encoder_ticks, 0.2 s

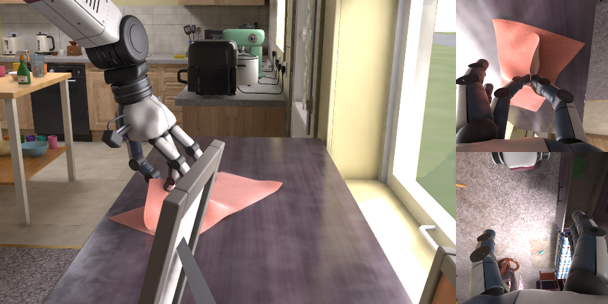R joints 143 -6 53 80 -27 -73 -33, 455 73 1229, 0 0 -100, 0 100 0, 126, tips 0 -75 145, 23 74 147, 0 74 147, -23 74 147. L joints -22 137 59 110 65 -45 -97, -138 690 1112, -11 24 -96, -41 -89 -17, 0, tips 0 7 146, 23 -77 145, 0 -7 148, -23 -78 145. Torso joints 290. Camera 606 828 1382, -96 -4 -28, -4 100 1
3674,1976,2648,2961,1742,1221,1670,126,0,-75,145,23,74,147,0,74,147,-23,74,147,1799,3607,2718,3297,2788,1534,945,0,0,7,146,23,-77,145,0,-7,148,-23,-78,145,290

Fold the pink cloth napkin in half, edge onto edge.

3673,1975,2648,2960,1742,1221,1670,126,0,-75,145,23,74,147,0,74,147,-23,74,147,1887,3622,2638,3326,2856,1477,789,0,0,-10,137,23,-78,145,0,21,133,-23,-78,145,290
